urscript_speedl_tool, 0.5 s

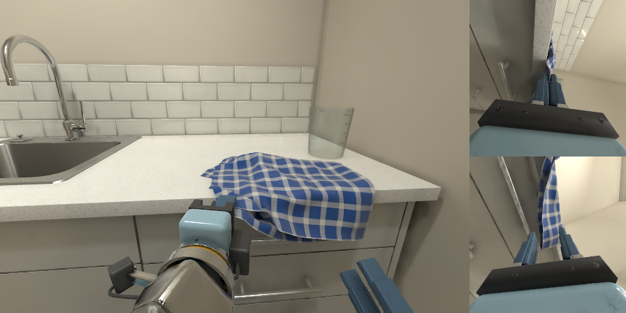R 198 270 251, -21 -47 85, 12 -88 -46, 44. L -13 169 284, 16 4 99, 0 -100 4, 6. Camera 1089, 0 29 96, 100 0 0

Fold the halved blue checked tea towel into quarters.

speedl(in_tool([-0.088, -0.078, 0.004, -0.37, -0.12, -0.09]), a=5) # right
rq_move(136) # right
speedl(in_tool([0.000, 0.000, 0.000, 0.00, 0.00, 0.00]), a=5) # left
rq_move(247) # left
